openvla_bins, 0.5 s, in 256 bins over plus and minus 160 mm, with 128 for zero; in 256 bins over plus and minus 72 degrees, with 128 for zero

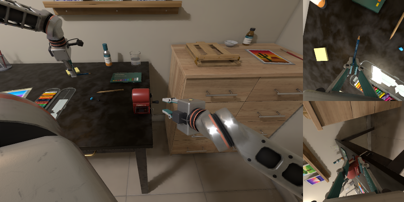R 64 20 535, -37 -17 91, 1 98 19, 35. L -441 -155 737, -10 60 79, 31 78 -55, 6. Camera 448, 0 -76 -65

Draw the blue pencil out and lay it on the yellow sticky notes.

128 128 128 128 128 128 62 59 98 184 140 114 122 0
